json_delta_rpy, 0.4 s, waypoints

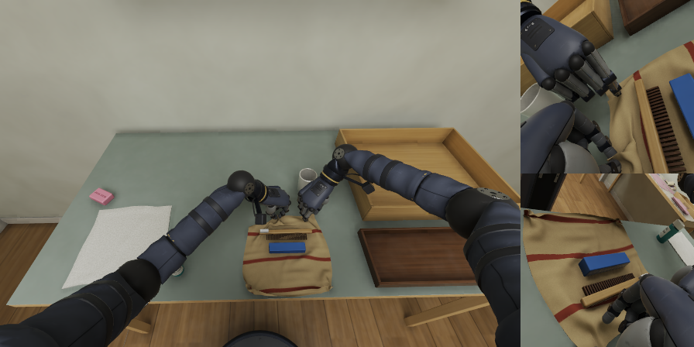R 508 -167 34, -1 2 -100, -61 80 2, 17, tips 15 25 124, 15 69 125, 7 44 74, -10 40 66, -22 39 60. L 512 -58 25, 0 -2 -100, -33 95 -2, 0, tips 16 -39 123, 18 -54 124, 7 -45 63, -10 -43 56, -22 -42 51. Base. Head 0 49. Camera 128 0 674, 66 0 -75, 0 -100 0

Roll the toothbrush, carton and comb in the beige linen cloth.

{"right": {"position": {"x": -0.9, "y": -1.7, "z": 0.0}, "rotation": {"roll": 0.0, "pitch": 0.2, "yaw": 4.1}, "grip": 0.21, "thumb": {"thumb_x": 0.1, "thumb_y": -1.6, "thumb_z": 0.0}, "index": {"index_x": -0.6, "index_y": 1.5, "index_z": 0.0}, "middle": {"middle_x": -0.8, "middle_y": -0.2, "middle_z": -0.5}, "ring": {"ring_x": -0.1, "ring_y": 0.0, "ring_z": -0.7}, "little": {"little_x": 0.2, "little_y": 0.0, "little_z": 0.1}}, "left": {"position": {"x": 1.1, "y": 1.1, "z": 0.2}, "thumb": {"thumb_x": 0.9, "thumb_y": -15.0, "thumb_z": -6.0}, "index": {"index_x": 1.6, "index_y": 14.5, "index_z": -6.3}, "middle": {"middle_x": 0.0, "middle_y": -0.1, "middle_z": 0.0}, "ring": {"ring_x": -0.2, "ring_y": 0.7, "ring_z": 0.4}, "little": {"little_x": 0.4, "little_y": 0.0, "little_z": 0.1}}}
